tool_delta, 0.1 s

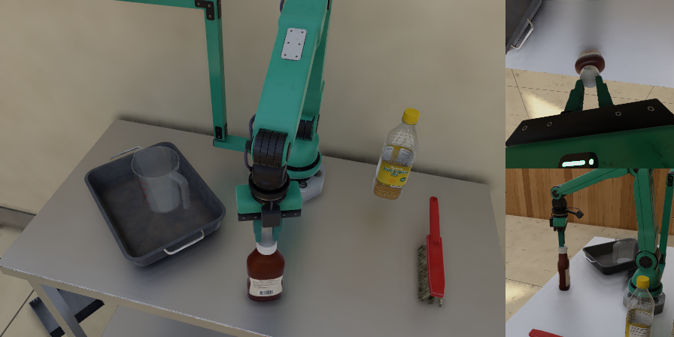R 29 647 482, 0 100 0, 99 0 10, 23. Camera 872, 0 70 72, 100 0 0

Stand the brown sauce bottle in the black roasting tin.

R499500498500500500540
